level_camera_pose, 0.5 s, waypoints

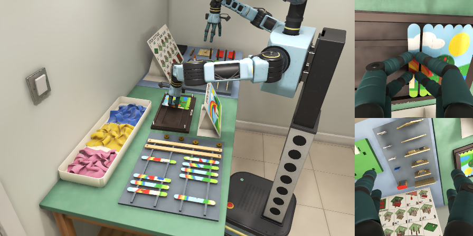R 217 477 1572, 0 100 0, -48 0 -88, 112, tips 19 -66 131, 19 66 131, -19 66 131, -19 -66 131. L -1 753 1259, -8 98 19, 16 -17 97, 1, tips 19 8 130, 19 -9 130, -19 -9 129, -19 9 129. Base. Camera 798, 1 56 83, 100 -2 0
R554619643500600500452500412112t500500500i500500500m500500500r500500500 L500688565492598519516483597001t500500500i500500500m500500500r500500500 B500500500

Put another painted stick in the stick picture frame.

L500689565497598522516479596015t500507501i500493501m500494501r500507502
